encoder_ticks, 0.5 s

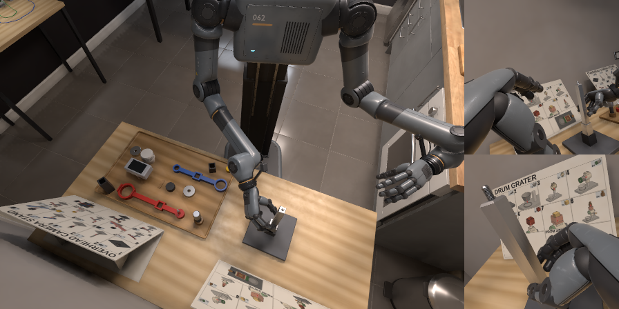R joints 8 8 -37 82 -13 -20 94, 601 35 146, 29 79 -54, 94 -33 3, 29, tips 17 22 123, 25 67 124, 6 67 124, -13 41 60. L joints 6 19 39 95 94 -96 -43, 494 353 278, 15 -73 -67, -68 41 -61, 96, tips 17 13 122, 29 -106 123, 6 -107 125, -18 -107 121. Torso joints 818. Base. Camera 842 -93 976, -51 -3 -86, -8 100 1
2140,2144,1630,2982,1900,1821,3123,29,17,22,123,25,67,124,6,67,124,-13,41,60,2122,2265,2487,3125,3113,956,1557,96,17,13,122,29,-106,123,6,-107,125,-18,-107,121,818,0,0,2048

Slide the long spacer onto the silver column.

2133,2170,1624,3017,1918,1807,3123,42,17,17,123,27,76,124,6,76,124,-13,40,66,2121,2265,2486,3126,3113,956,1558,96,17,13,122,29,-106,123,6,-107,125,-18,-107,121,818,0,0,2048
